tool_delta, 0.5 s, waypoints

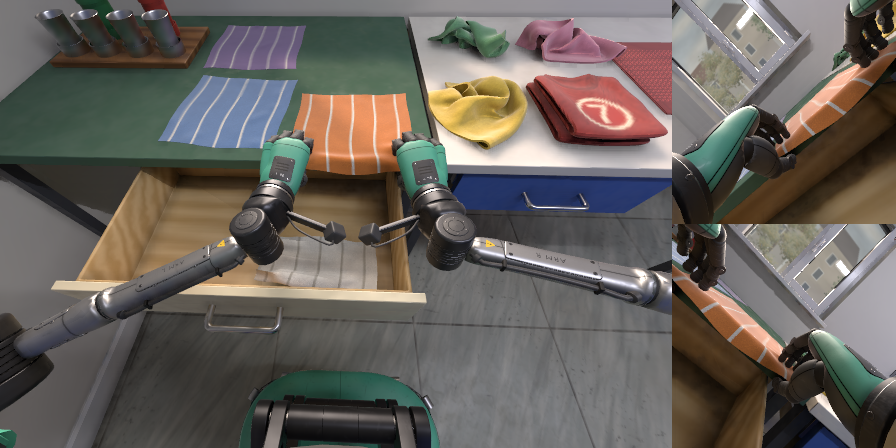R 122 375 369, 4 71 71, -15 -69 70, 26, tips 15 28 124, 21 70 125, 4 68 125, -12 66 122, -28 68 109. L -68 374 376, 2 71 70, -19 69 -69, 26, tips 15 -27 124, 21 -69 125, 4 -68 125, -12 -67 122, -28 -69 109. Base. Camera 1152, -1 85 52, 100 1 0

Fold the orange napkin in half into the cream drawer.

R501501494500500500491t500505500i500496500m500497500r500497500l501496500 L499500495500500500485t501491498i500506499m500504499r500505500l500506500
